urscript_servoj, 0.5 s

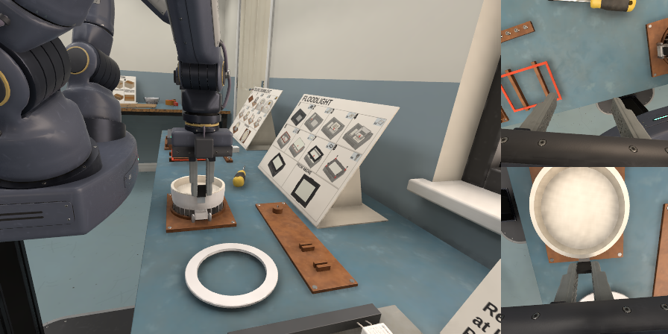R joints 11 36 29 132 -64 41 -17, 317 -135 78, 0 0 -100, 100 0 0, 18. L joints -20 6 -13 128 -25 51 2, 319 209 195, 1 0 -100, -37 -93 -1, 74. Torso joints 531. Base. Camera 263 -646 293, 27 91 -31, 96 -27 6
servoj([0.1916, 0.6359, 0.5055, 2.3061, -1.1199, 0.7144, -0.2954]) # right
rq_move(214) # right
servoj([-0.3539, 0.1074, -0.2266, 2.2385, -0.4283, 0.8852, 0.0365]) # left
rq_move(83) # left
set_torso([0.531])
set_base([0.000, 0.000, 0.0000])

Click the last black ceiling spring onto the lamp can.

servoj([0.1863, 0.6472, 0.4921, 2.3064, -1.1405, 0.7049, -0.2771]) # right
rq_move(255) # right
set_base([0.000, 0.000, -0.0001])
